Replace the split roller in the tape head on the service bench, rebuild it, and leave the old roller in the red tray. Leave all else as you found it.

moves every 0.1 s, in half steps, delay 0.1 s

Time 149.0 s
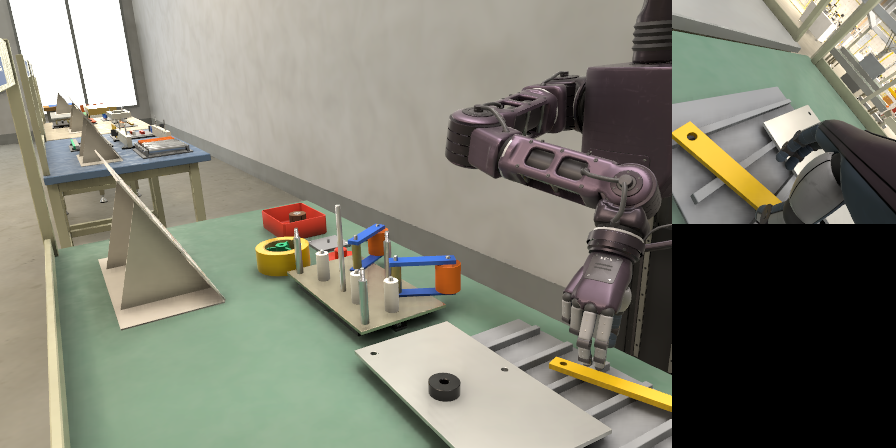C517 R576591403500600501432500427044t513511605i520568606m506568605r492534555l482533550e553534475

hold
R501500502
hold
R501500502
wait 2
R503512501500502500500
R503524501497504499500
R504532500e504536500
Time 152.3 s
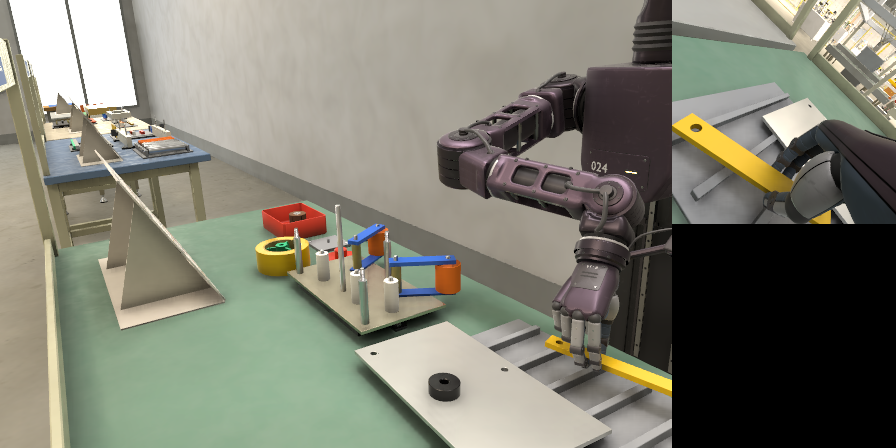C517 R573592407506600493428499430016t512523605i519552606m505552605r492534552l482533547e548542483

R427460571500506500500r500500498l501500498e447418568
R424464576500508500500
R423466577502508499500r499500498l500501498
R423468577502508499500e472408582
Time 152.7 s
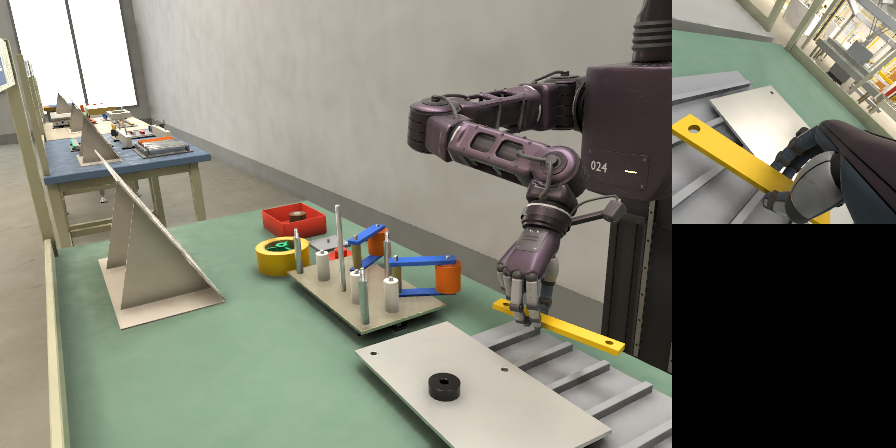C517 R557585423505600493425499434016t512523605i520551606m505552605r492534550l483534545e538530499

R422466575502508499500r500501498l500500498e479406583
R423464577502508499500e482446593
R423466577500508500500l500501499e485474600
R421466578500508500500
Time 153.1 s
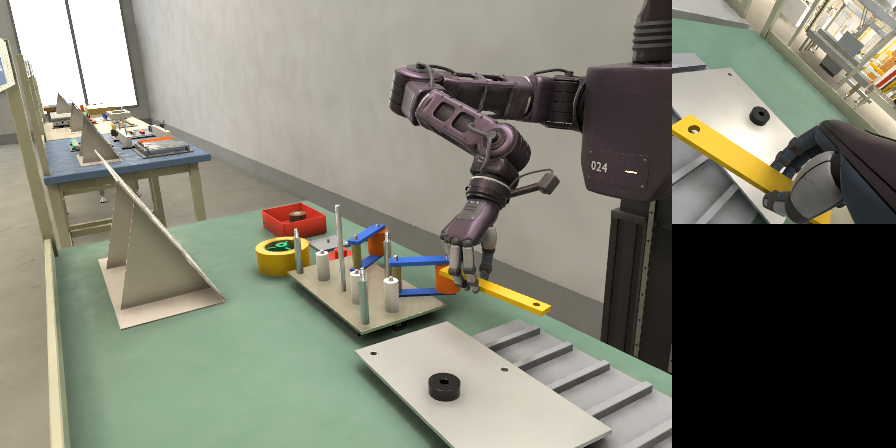C517 R541578439505600492421499439016t512523605i520551606m505552605r492535548l482534543e534516518

R423466577502508499500r499501499
R427470578502508499500
R431474582501508502500
R437482591501508502500
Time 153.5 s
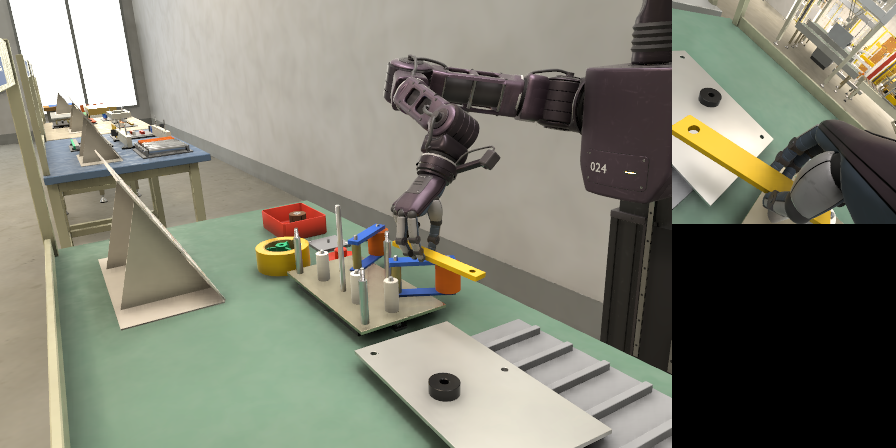C517 R526572453505600492418500443016t512523605i520551606m505552605r491535547l482535543e534514534

R445490596500508500500
R451498600500508500500
R461504603503508501500
R466510605503508501500
